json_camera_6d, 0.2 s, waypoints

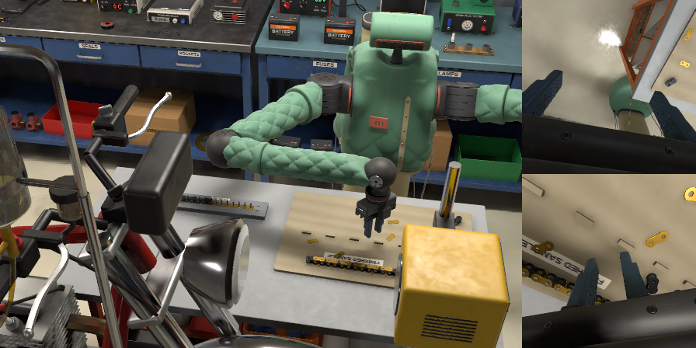R 324 164 1881, 1 80 60, 84 -34 43, 28. L 821 -10 1757, 1 80 61, -99 -7 10, 110. Base. Camera 1342, -1 -80 -60
{"right": {"position": [0.324, 0.164, 1.881], "rotation": [-0.548, -0.502, 0.670, 0.837, -0.338, 0.431], "gripper": 0.028}, "left": {"position": [0.821, -0.010, 1.757], "rotation": [-0.124, 0.602, -0.789, -0.992, -0.067, 0.105], "gripper": 0.110}, "base": [0.000, 0.000, 0.000]}

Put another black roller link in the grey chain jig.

{"right": {"position": [0.372, 0.175, 1.867], "rotation": [-0.481, -0.529, 0.700, 0.877, -0.298, 0.377], "gripper": 0.028}, "left": {"position": [0.821, -0.010, 1.757], "rotation": [-0.124, 0.602, -0.789, -0.992, -0.066, 0.106], "gripper": 0.110}, "base": [0.000, 0.000, 0.000]}
